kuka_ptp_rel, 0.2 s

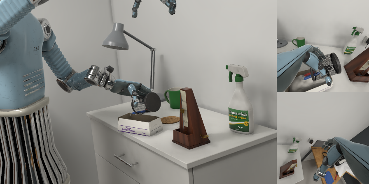R joints 111 46 -70 91 -111 85 -110, 599 4 510, 0 0 -100, 100 0 0, 108, tips 16 23 126, 25 155 127, 7 155 127, -11 156 122, -28 156 103. L joints 3 36 -29 128 -17 -79 121, 478 211 128, 53 -49 -69, -57 -81 13, 84, tips 18 -30 126, 26 -132 130, 7 -130 130, -11 -129 124, -28 -156 103. Torso joints 450. Camera 936 -1377 571, -28 93 -23, 96 27 -10

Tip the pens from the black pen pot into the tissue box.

L: PTP_REL {A1 -2.26, A2 -0.23, A3 0.41, A4 0.57, A5 -2.30, A6 2.42, A7 2.41}
L: GRIP(69.1)
